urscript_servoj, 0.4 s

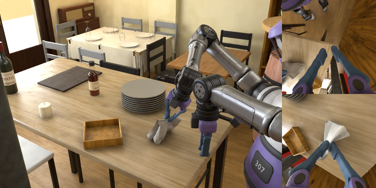R joints -42 142 57 116 102 -84 22, 452 -237 105, 28 -28 -92, -65 65 -39, 2. L joints 127 21 -101 94 -56 91 -125, 428 67 163, 0 0 -100, 26 97 0, 14. Torso joints 282. Camera 738 739 711, -16 -88 -44, -98 19 -3
servoj([-0.7309, 2.4725, 0.9998, 2.0321, 1.7722, -1.4734, 0.3794]) # right
rq_move(249) # right
servoj([2.2173, 0.3712, -1.7644, 1.6467, -0.9695, 1.5907, -2.1845]) # left
rq_move(219) # left
set_torso([0.282])

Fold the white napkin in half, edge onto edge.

servoj([-0.8557, 2.5490, 1.0709, 2.1865, 1.6953, -1.4520, 0.6540]) # right
rq_move(242) # right
servoj([2.2178, 0.3721, -1.7642, 1.6472, -0.9694, 1.5908, -2.1848]) # left
